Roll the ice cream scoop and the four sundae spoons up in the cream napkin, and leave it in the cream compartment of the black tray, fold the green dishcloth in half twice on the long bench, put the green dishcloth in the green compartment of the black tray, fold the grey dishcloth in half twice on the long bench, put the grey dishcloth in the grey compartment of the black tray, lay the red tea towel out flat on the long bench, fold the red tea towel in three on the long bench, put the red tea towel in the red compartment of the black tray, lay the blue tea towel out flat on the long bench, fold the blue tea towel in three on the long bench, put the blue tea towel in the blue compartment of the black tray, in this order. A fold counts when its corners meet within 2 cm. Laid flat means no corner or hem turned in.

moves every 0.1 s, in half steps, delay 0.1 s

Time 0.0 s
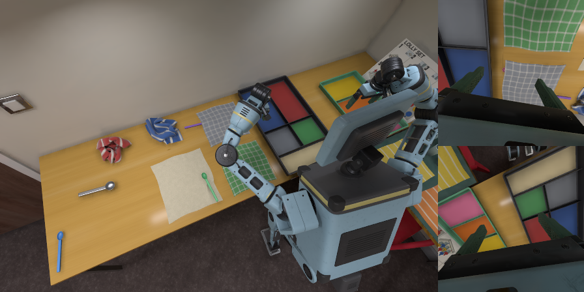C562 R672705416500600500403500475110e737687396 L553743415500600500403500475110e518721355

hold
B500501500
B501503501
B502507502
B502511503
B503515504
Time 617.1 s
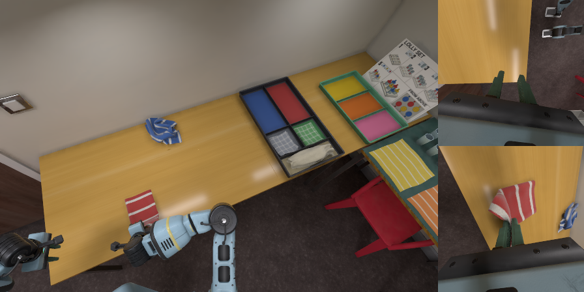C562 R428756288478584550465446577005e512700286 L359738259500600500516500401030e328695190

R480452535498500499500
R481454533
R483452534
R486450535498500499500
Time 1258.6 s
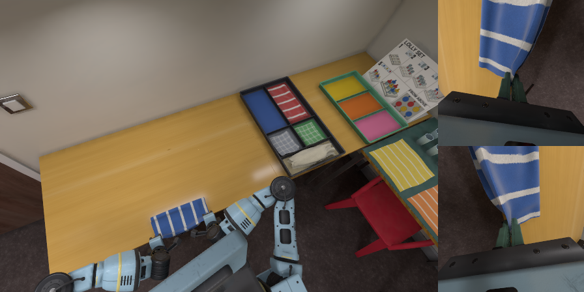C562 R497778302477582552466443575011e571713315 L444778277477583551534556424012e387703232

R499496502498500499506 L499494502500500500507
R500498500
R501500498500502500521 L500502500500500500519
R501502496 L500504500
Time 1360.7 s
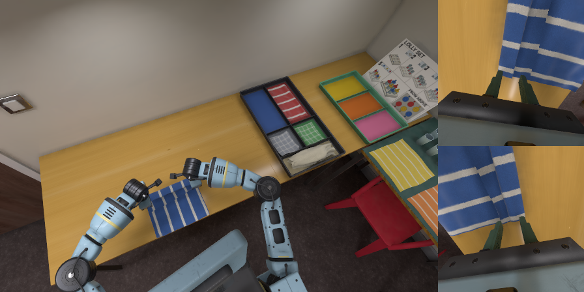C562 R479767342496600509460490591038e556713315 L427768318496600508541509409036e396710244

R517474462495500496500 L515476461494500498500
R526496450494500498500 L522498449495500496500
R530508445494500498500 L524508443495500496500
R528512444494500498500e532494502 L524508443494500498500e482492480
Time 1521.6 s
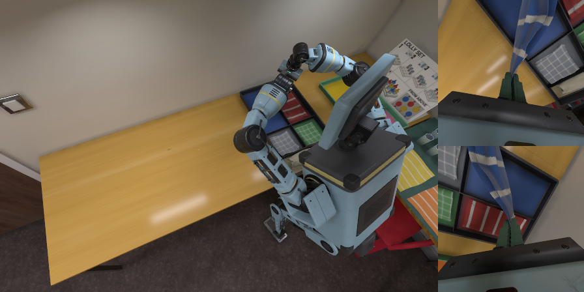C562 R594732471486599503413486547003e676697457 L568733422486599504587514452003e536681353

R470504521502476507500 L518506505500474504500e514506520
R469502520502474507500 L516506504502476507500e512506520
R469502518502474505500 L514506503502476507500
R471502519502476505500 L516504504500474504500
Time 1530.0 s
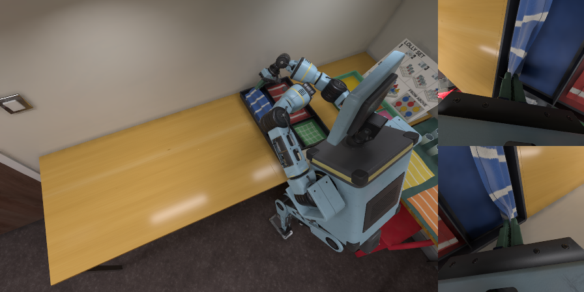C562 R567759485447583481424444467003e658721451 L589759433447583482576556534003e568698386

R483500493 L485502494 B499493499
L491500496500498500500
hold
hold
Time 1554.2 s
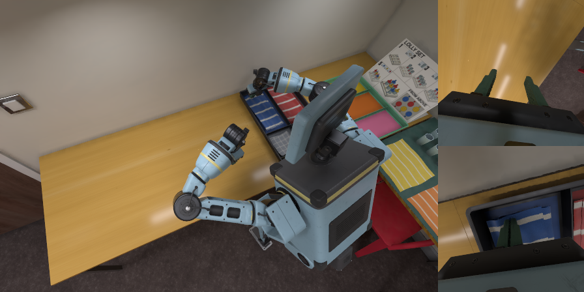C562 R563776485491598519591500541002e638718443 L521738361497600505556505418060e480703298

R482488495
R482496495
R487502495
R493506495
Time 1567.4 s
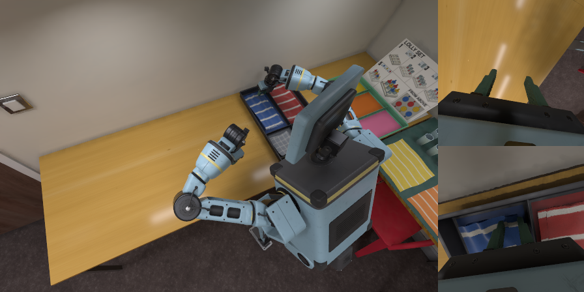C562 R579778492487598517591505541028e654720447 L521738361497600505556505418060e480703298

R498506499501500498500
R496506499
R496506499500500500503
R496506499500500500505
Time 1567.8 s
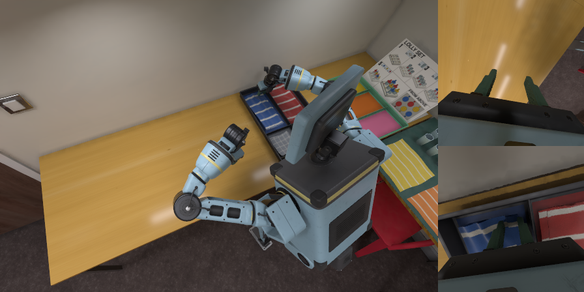C562 R578778492488598517591504541030e653720447 L521738361497600505556505418060e480703298

hold
R498506499501500498500
hold
hold
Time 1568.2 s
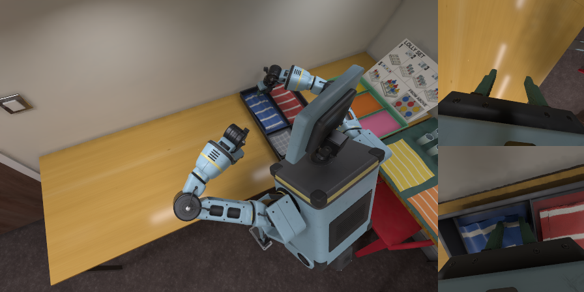C562 R578778492488598518591504541032e653720447 L522738361497600505556505418060e480703298

hold
R499504497501500498500
R499504497503500493500
R498502499505500487500
R498502499506500485500
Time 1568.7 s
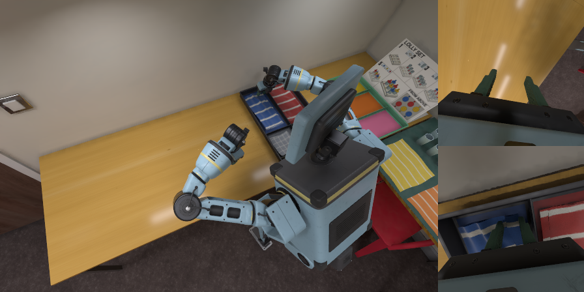C562 R578778492490598519591501541032e652720447 L522738361497600505556505418060e480703298

R498502499506500485494
R496502499
R496504499502500494494
R494504498
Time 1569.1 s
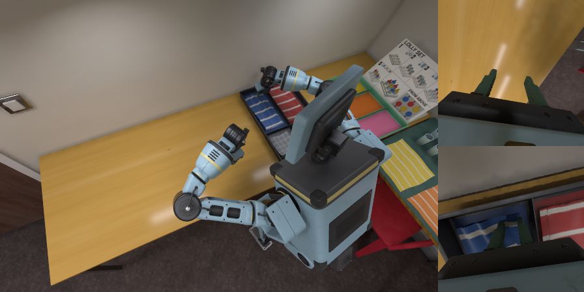C562 R577777492499597522591492541026e647718446 L521738361497600505556505418060e480703298

R494504498501500498495
R493504495
R495502496
R496504499498500506500
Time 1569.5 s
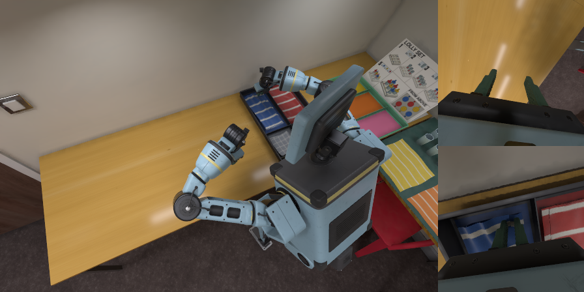C562 R576778491500597523591490541015e645718446 L521738361497600505556505418060e480703298

R498504499493500512500
R500502500492500516500
R500502500493500517500
R500502500494500515500
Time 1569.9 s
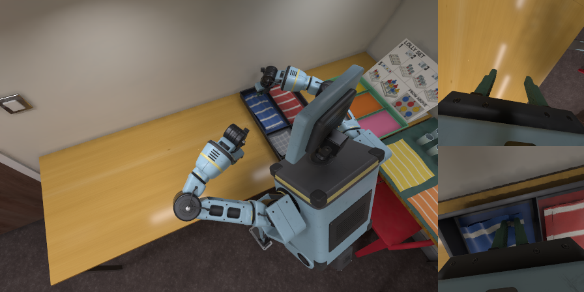C562 R576778491493598519591499541015e648719446 L521738361497600505556505418060e480703298

R500502500495500513500
R500502500496500509500
hold
hold
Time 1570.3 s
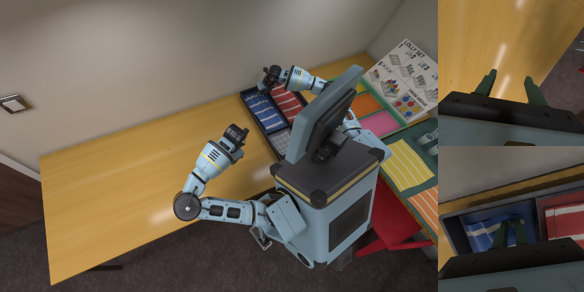C562 R576778491484597516591509541015e653721447 L521738361497600505556505418060e480703298

hold
R500504500501500498500
hold
R500504500501500496500
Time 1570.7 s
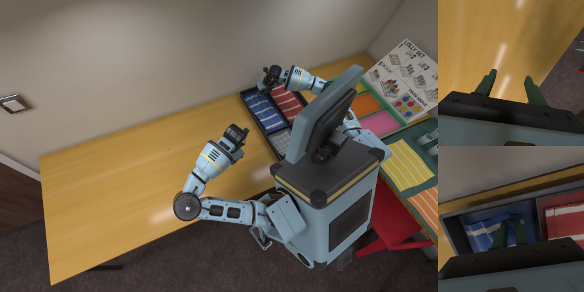C562 R576778491484597516591508541015e653721447 L521738361497600505556505418060e480703298

R500504500500500496503
hold
R504502501
R504504501
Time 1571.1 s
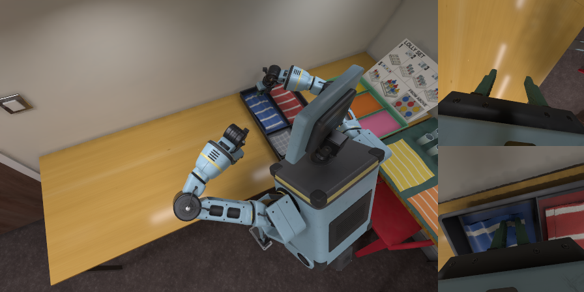C562 R576778491486598516591507541018e652721447 L521738361497600505556505418060e480703298

R503504503501500498505
R503504503
R503504503501500498503
R505506504
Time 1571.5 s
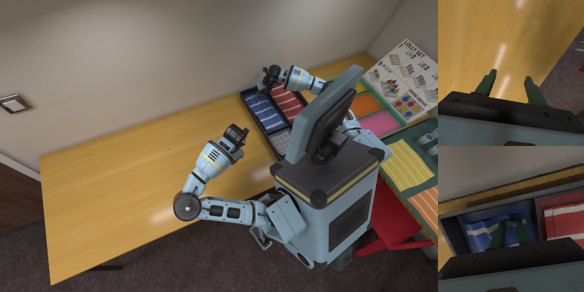C562 R576778491486598516591506541026e652720447 L521738361497600505556505418060e480703298

R504506501501500498503
R504504501
R504506501501500498500
hold
hold
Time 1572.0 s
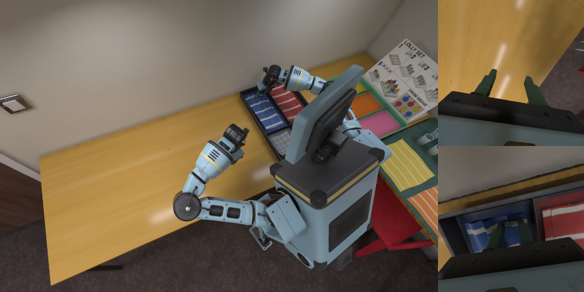C562 R577778491487598517591505541028e652720447 L521738361497600505556505418060e480703298

hold
R502500501501500498500
R502492501
R498484499501500498500
R497478497501500498504
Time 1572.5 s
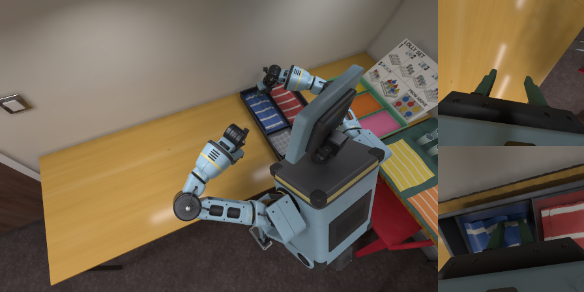C562 R577777491488598517591504541028e652720447 L521738361497600505556505418060e480703298

R495476496501500496500
R491476496
R484482496501500498500
R481490493501500498500
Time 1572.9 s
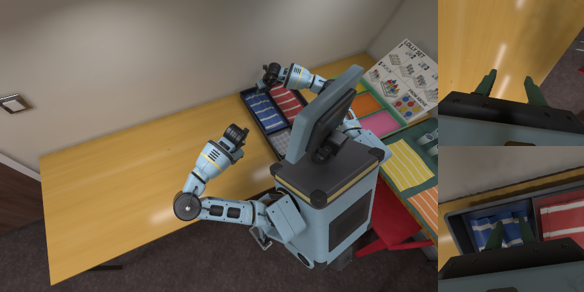C562 R576772491490598518591502541032e651717447 L521738361497600505556505418060e480703298

R479496492501500496500
R479500492
R478504491
R478506491
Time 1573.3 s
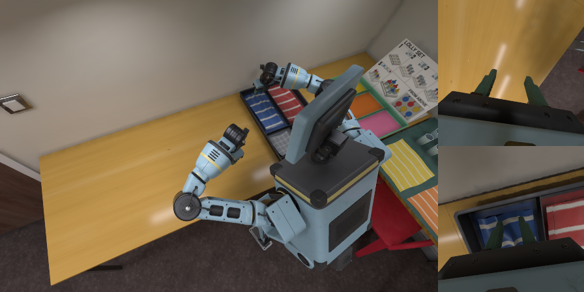C562 R572771489492598519591500541032e646717446 L521738361497600505556505418060e480703298

R481506493
R487506495
R494506498
R498506499
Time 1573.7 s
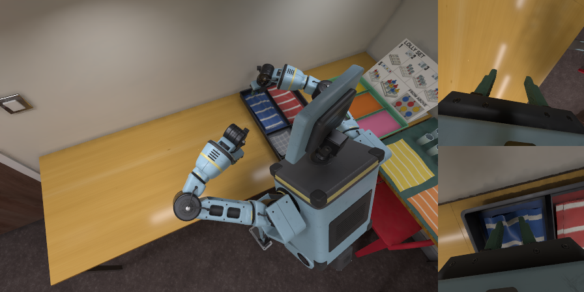C562 R568772487492598519591500541032e642717445 L521738361497600505556505418060e480703298

R500508500
R500512500
R500510500
R500508500
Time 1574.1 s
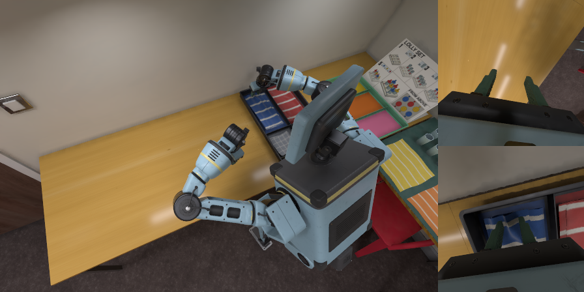C562 R567774487492598519591500541032e642718444 L521738361497600505556505418060e480703298

hold
hold
hold
R500502500
R500504500
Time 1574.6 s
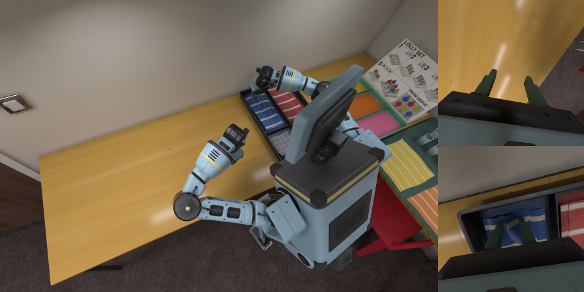C562 R567775487492598519591500541032e642719445 L521738361497600505556505418060e480703298

R499506502502500501500
R499504502
R500504500
hold
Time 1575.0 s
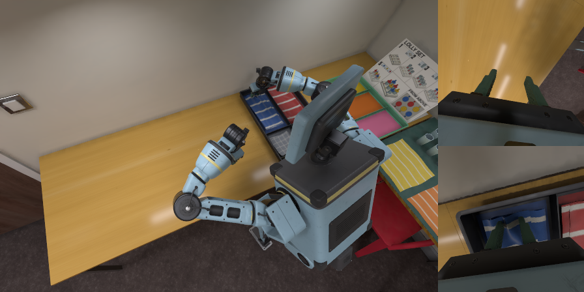C562 R567776488492598520591500541032e642719445 L521738361497600505556505418060e480703298

hold
hold
R498500499500502500494
R496500499
R497502497498500499495
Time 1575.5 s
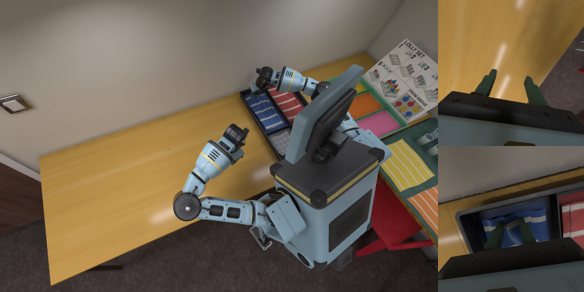C562 R567776487492598520591500540026e642719445 L521738361497600505556505418060e480703298

R499502497498500499492
R498502499500500500495
hold
R500502500500500500497
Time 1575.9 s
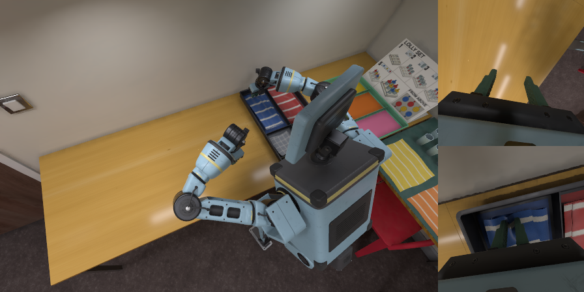C562 R567777487492598519592500540016e641719444 L521738361497600505556505418060e480703298

R500500500500500500494
R500500500
hold
hold
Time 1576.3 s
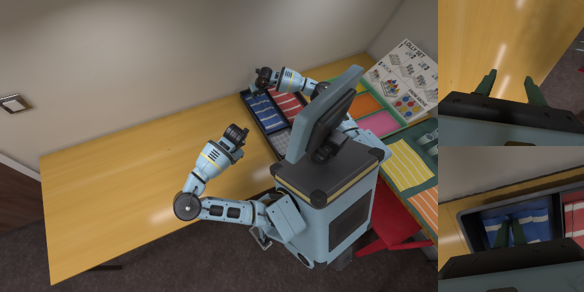C562 R567777487492598519591500540010e641720444 L521738361497600505556505418060e480703298

R500500500500500500497
hold
hold
hold
R500500500500500500497
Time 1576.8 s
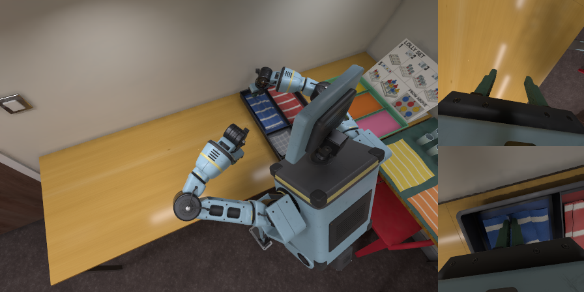C562 R567777487492598519591500540005e641720444 L521738361497600505556505418060e480703298

hold
hold
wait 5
R498498499501500498500
R497496501501500496500
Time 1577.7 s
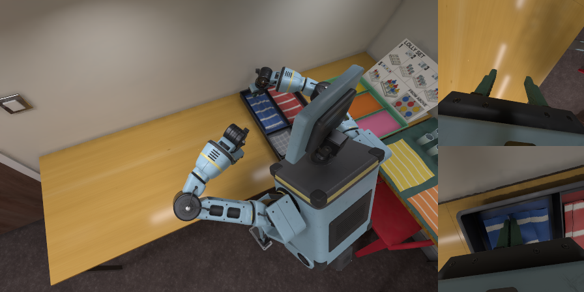C562 R567777487492598519591500540002e641720444 L521738361497600505556505418060e480703298

R498494499502500494500
R499492497502500494500
R497490497503500493500
R496488499503502493500
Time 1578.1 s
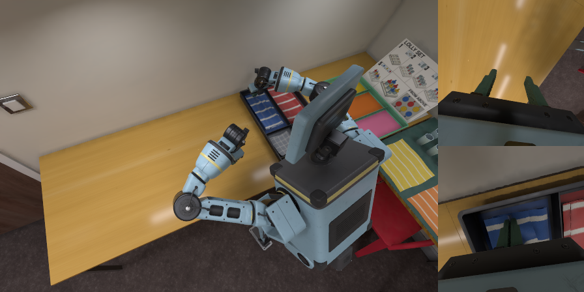C562 R566776487495598521591496540002e639719444 L521738361497600505556505418060e480703298

R496490499503502493500
R496490499503500493500
R498490499505500493500
R499488497505500493500
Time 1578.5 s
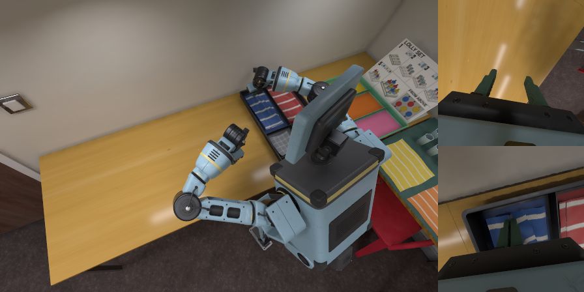C562 R565773486501597523591490540002e635717442 L521738361497600505556505418060e480703298

R499488497504500491500
R501486498504502491500
R500488500504502491500
R503490499504500491500
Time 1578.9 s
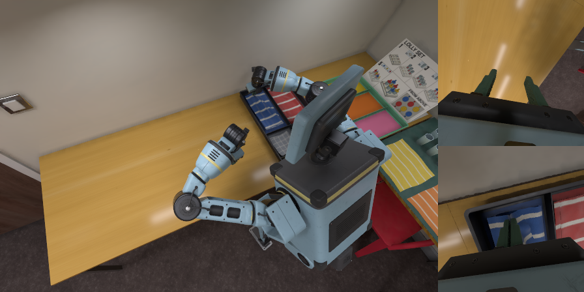C562 R565771486507596526591483538002e632715441 L521738361497600505556505418060e480703298

R506492500504500491500
R510494502505502491500
R508496501505502493500
R506498500
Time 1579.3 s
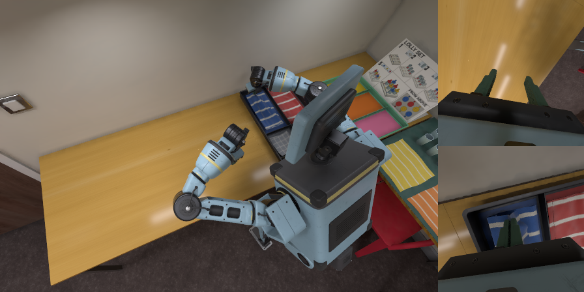C562 R567769486513595529590476537002e630714439 L521738361497600505556505418060e480703298

R504500501501500498500
R502500501
hold
hold
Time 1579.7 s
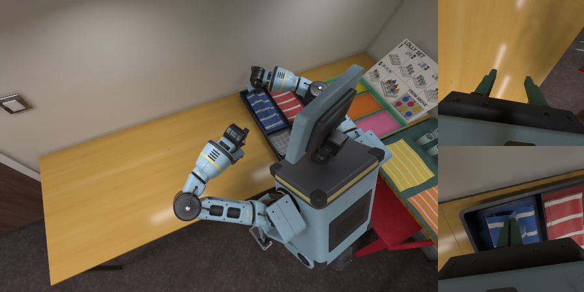C562 R567769486515594530589474537002e630714439 L521738361497600505556505418060e480703298

hold
R502498501
R504498501
R505496504502500501500
R507496505504498501500
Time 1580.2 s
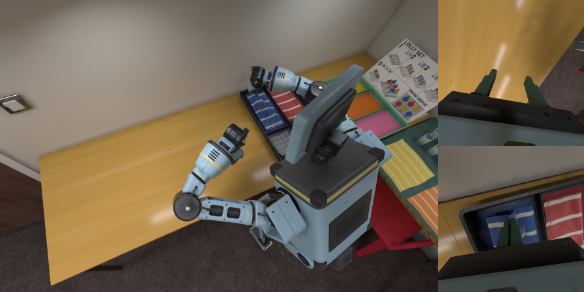C562 R568768486515594530589474537002e630714440 L521738361497600505556505418060e480703298

R511498504
R513498505502500501500
R509500504
R510502502
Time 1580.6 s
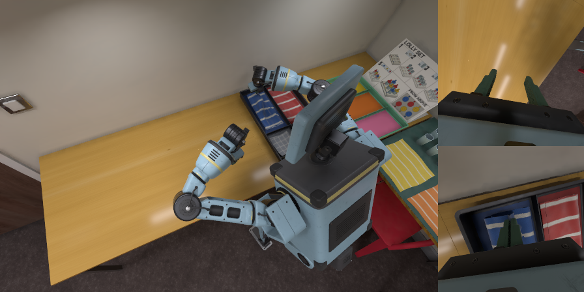C562 R570768487514594532589474537002e633713441 L521738361497600505556505418060e480703298

R510504502499500502500
R511504504
R511504504
R511502504
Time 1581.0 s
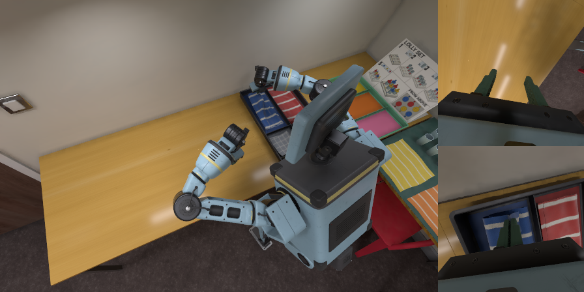C562 R572768488513594532590475537002e636713442 L521738361497600505556505418060e480703298

R509502504
R506502502499500502500
R504502501
R502500501500500500500
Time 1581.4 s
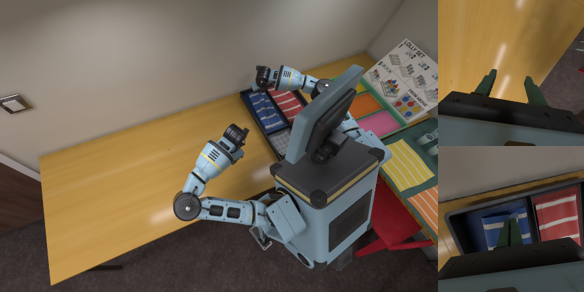C562 R574769489512594531590476537002e638713443 L521738361497600505556505418060e480703298

hold
hold
R500502500
R499504497499500502500
R498508499
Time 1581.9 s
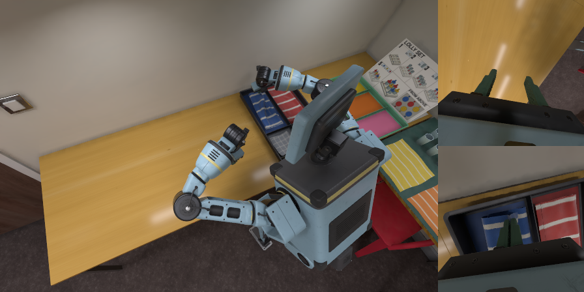C562 R574769489512594531590476537002e639713443 L521738361497600505556505418060e480703298

R497510501499500502500
R496510500499498504500
R496510500
R496510500497500503500
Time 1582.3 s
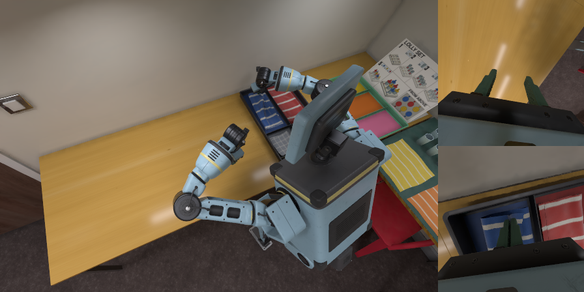C562 R573771489510595530590478538002e639714443 L521738361497600505556505418060e480703298

R494508498496500505500
R494508498495500507500
R494510498495500507500
R494510500495498507500
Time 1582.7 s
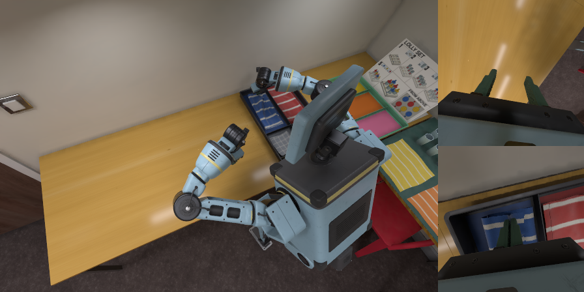C562 R572773488507596528591483538002e640716444 L521738361497600505556505418060e480703298

R492510499496498509500
R492508499496500511500
R492508499494500510500
R493506497495498507500
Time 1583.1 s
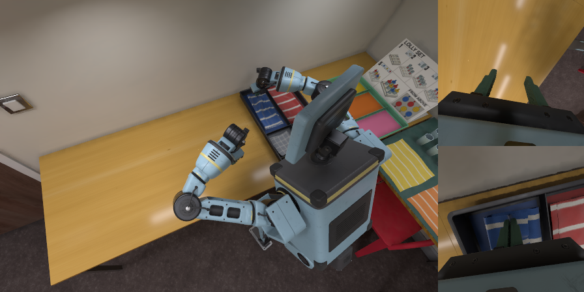C562 R570775488500597524591490539002e641717444 L521738361497600505556505418060e480703298

R494506498496498505500
R496502499
R500500500499500502500
hold
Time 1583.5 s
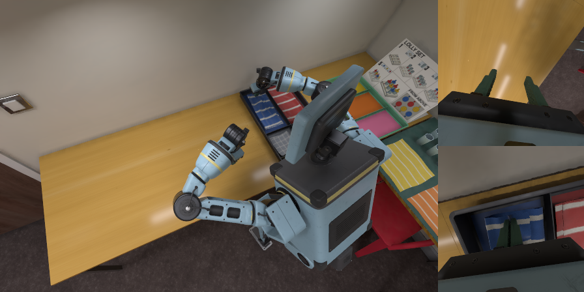C562 R569776488497598522591494540002e642719444 L521738361497600505556505418060e480703298

R500500500
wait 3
R500502500499500502500
R500504500499500504500
R501506503499500504500
